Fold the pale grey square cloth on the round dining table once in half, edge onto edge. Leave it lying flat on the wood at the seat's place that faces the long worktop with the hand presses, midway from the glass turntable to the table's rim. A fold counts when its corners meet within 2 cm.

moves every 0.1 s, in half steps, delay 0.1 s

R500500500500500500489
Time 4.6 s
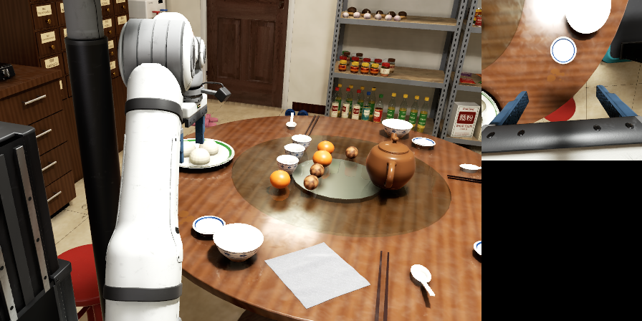C524 R473605502500600500469500405110e473529410

R517502495500494500500
R541508488500484500479
R573514478497478500500
R594522472497476500485
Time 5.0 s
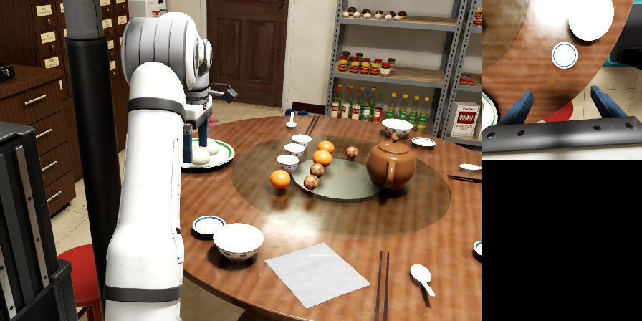C524 R480607499500600499478499402089e476528409

R606526469497476500500
R609528466499476499487
R607530468499476499500
R607532468499476499487
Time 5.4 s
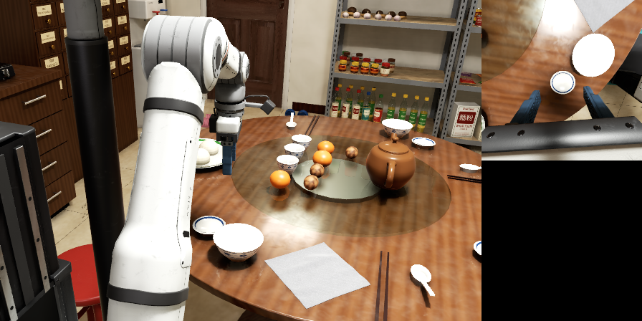C524 R502612493500600498495498400067e484527406

R607536468497476500500
R606538469497476500487
R604542470499476499500
R603546469499474499488
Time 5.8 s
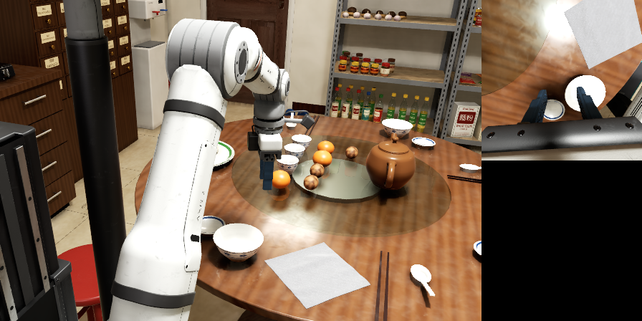C524 R523620487500600497512497401046e493529407

R600552469499474499500
R598556470497476500487
R593562473497476500500
R590568476499476499500
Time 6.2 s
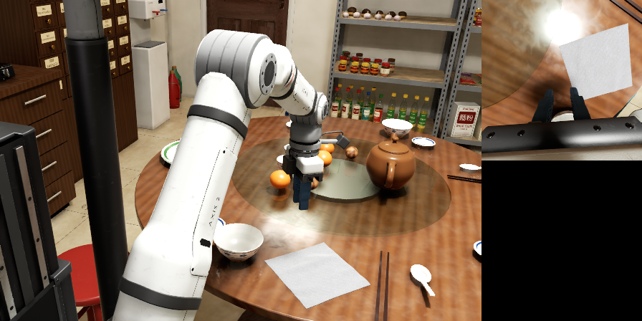C524 R543632481501600496529496405024e503533409

R576568478499476499500
R558562483499476499500
R536542488499482499500
hold
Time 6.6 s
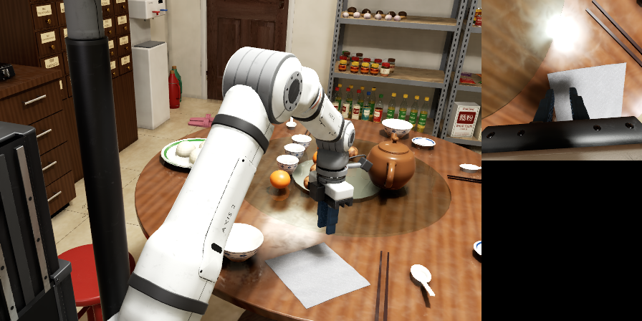C524 R556644477502600495544495410024e511539412

hold
R499498501
hold
R500504506
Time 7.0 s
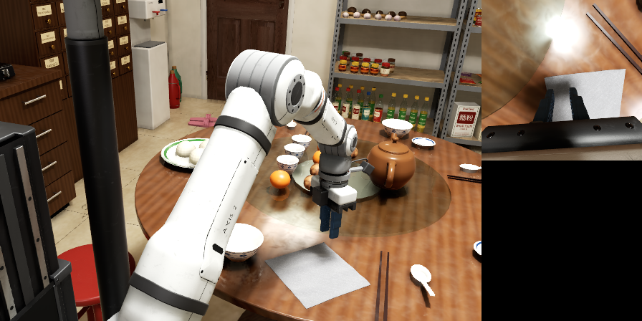C524 R556644477502600495545494411024e511539412

R495520524500498500500
R490538539
R492546532
R497540514
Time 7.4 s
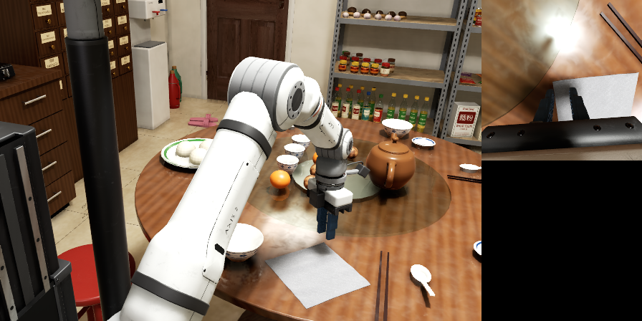C524 R555650483502600495546494411024e512544417

R500532500
R499528499
R499522499
R501518499
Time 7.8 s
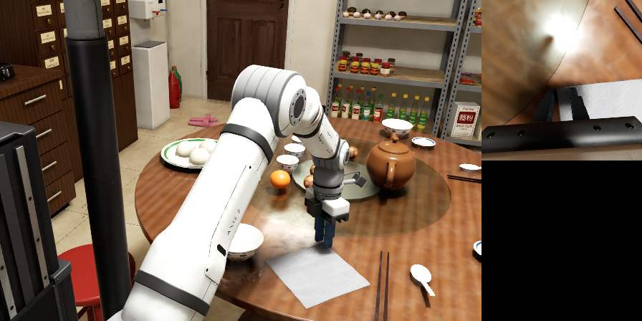C524 R555656483502600495545494411024e513547419

hold
hold
R500508500500500500494
R499506499499500499488
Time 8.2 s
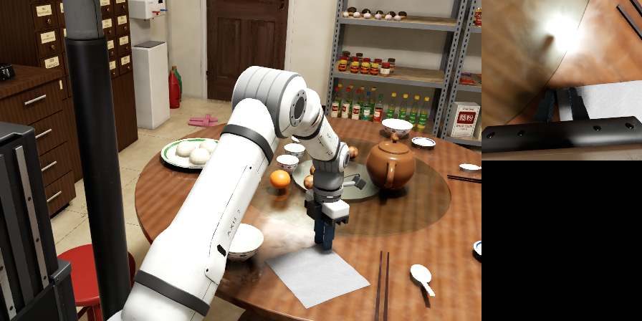C524 R554657483502600496545495411020e513547419

hold
R502504496499500499492
R500504497501500501494
R499504499503500503500
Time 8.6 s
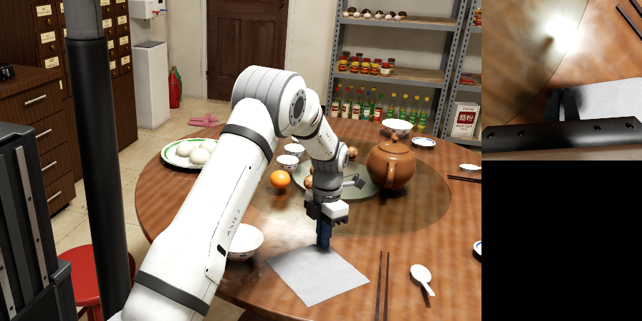C524 R555657483503600496546495411005e513546419

R499504499504500504500
R500502500506500503500
R501500499
R494494500504500504500
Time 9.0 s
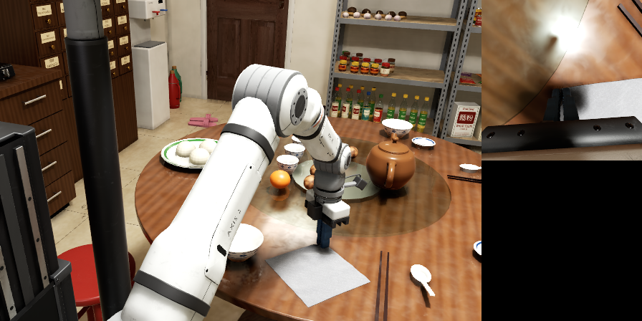C524 R555656483501600499545499411004e513546418

R466478507507498510500
R436458514511496514500
R428448511514496517495
R441452498512494519500
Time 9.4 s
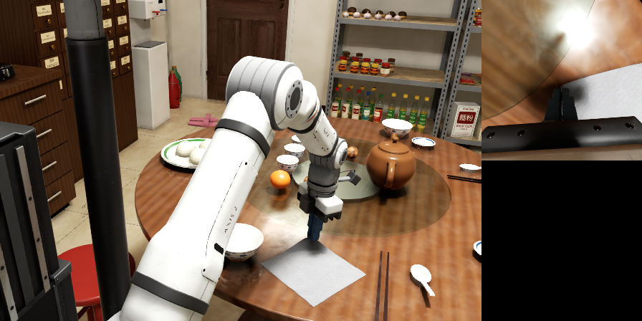C524 R543648484491599507547510412002e509540414

R467462479514490517500
R490466463514488515500
R516470447515486513500
R533472439515484513500
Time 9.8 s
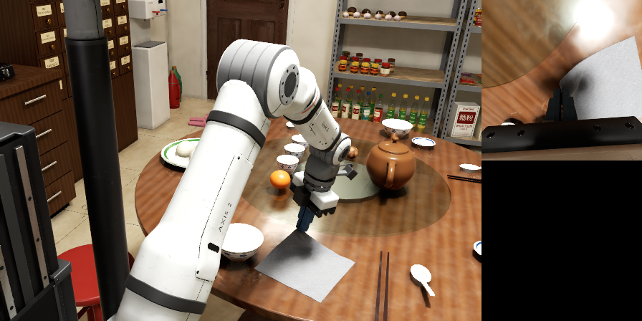C524 R541642478481597514552522418002e509534406

R548474438517480515500
R558474442517478515500
R567474448517478515500
R566474454515480513500
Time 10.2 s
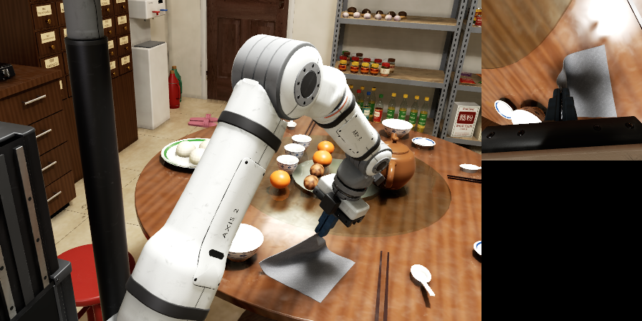C524 R553637466469593522560537429002e516532397

R543482470510486507500
R517492489
R500500500500498500500
hold
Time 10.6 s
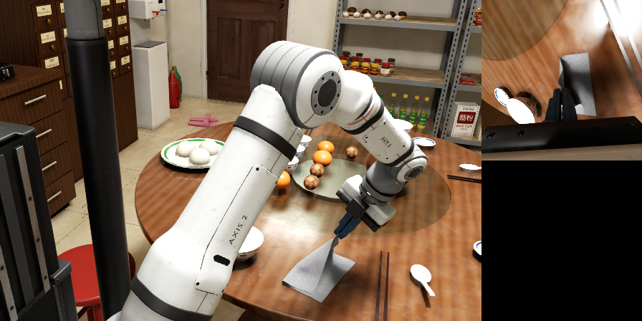C524 R558635462465590524563542435002e520533395

hold
hold
hold
R518522499504496499500
R535546500506492497500
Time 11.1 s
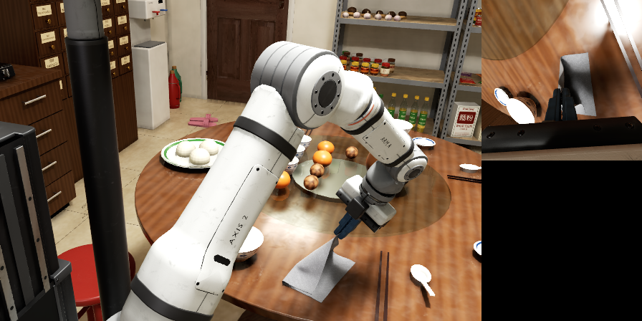C524 R559636462465590525564542436002e521534396

R542558504506490497500
R535554505506492497500
R525546509507494499500
R515542513507498499500
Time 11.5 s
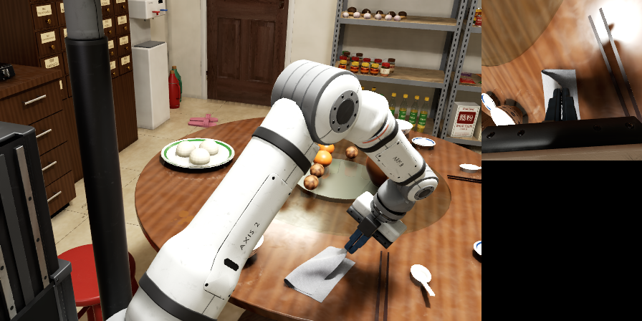C524 R566647463464590526568544442002e529541399

R507536519507502499500
R498530518507504502500
R498518513
hold
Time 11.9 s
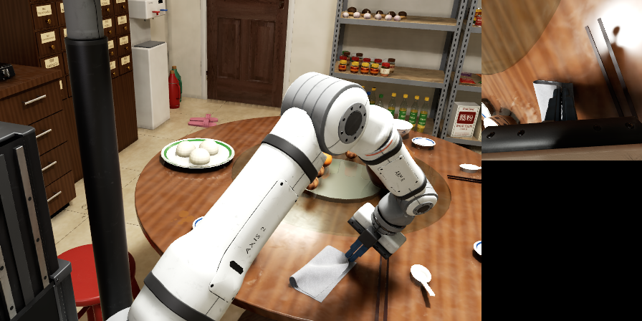C524 R567653467464588530567547443002e531545401

hold
hold
hold
hold
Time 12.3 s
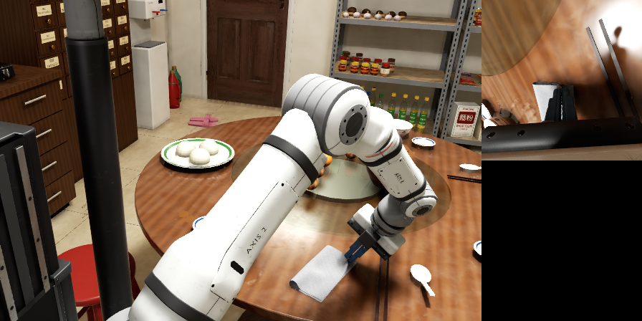C524 R567653467464588531567547443002e531545402

R500500500500500500514
hold
hold
hold
hold
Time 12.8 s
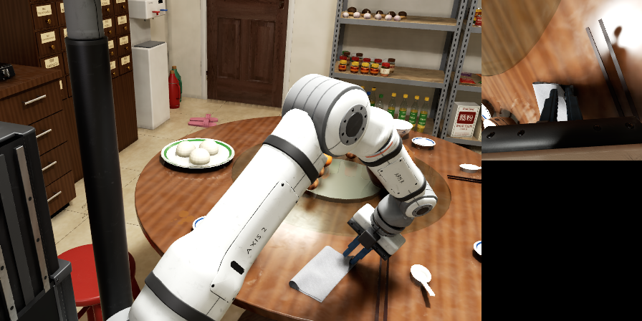C524 R567653467464588531567547443016e531545402

hold
R501494499
R507480493
R513466488499500496506
R516454479492500488500
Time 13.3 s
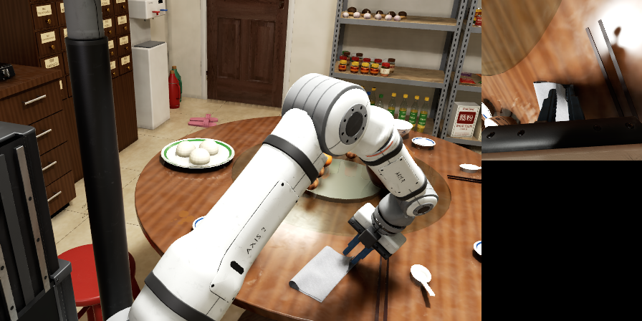C524 R568651466464588530567547443016e530544400

R511442473486500483535
R495426469482500481500
R477416464481500480540
R456414462482500478540
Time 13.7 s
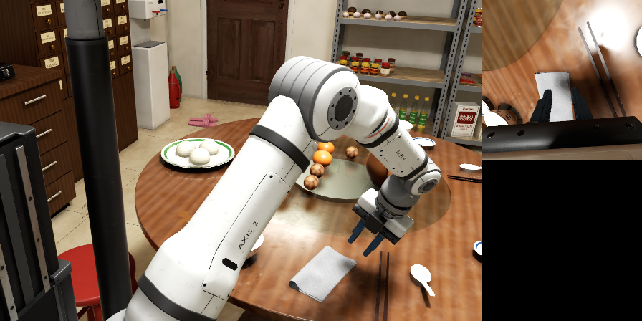C524 R569638460475594522572533439040e521534395

R442420462482500478540
R433428464481500480540
R432438468481500480540
R439450473481500480539
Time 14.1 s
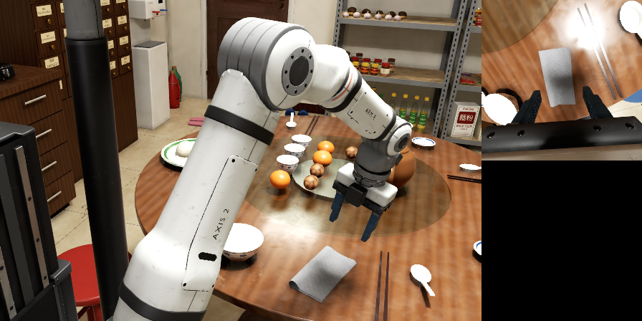C524 R557623453490599510575514435076e503522386

R453464479482500481500
R476482489
R492496497
hold
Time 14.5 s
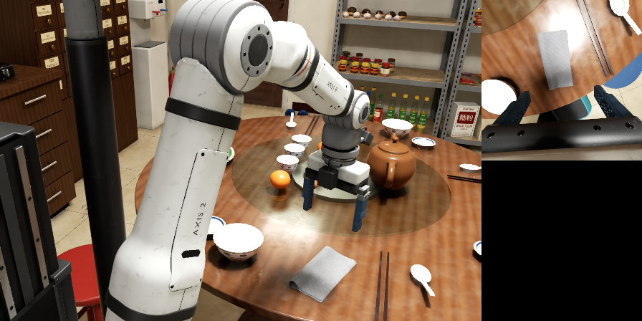C524 R549616449500600500576500435110e496519383

hold
hold
hold
hold
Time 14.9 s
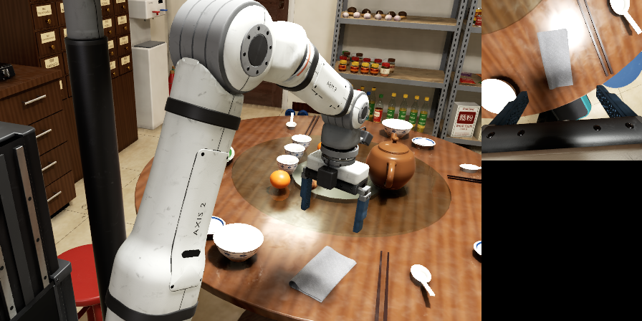C524 R549617449500600500576500435110e496519383

hold
hold
hold
hold
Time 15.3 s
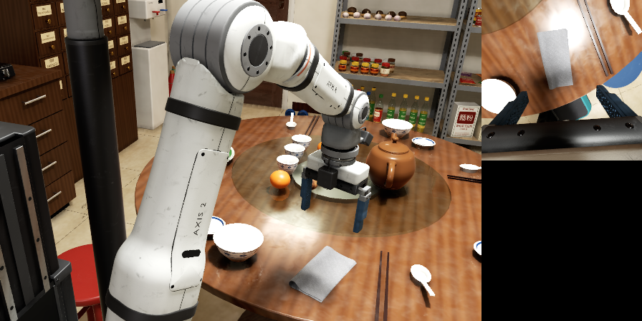C524 R549617449500600500576500435110e496519383

hold
hold
hold
hold
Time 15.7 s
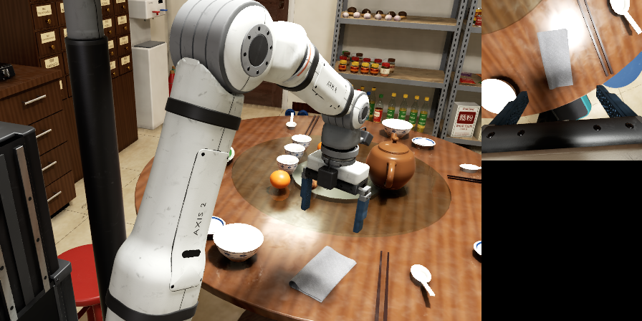C524 R549617449500600500576500435110e496519383

done
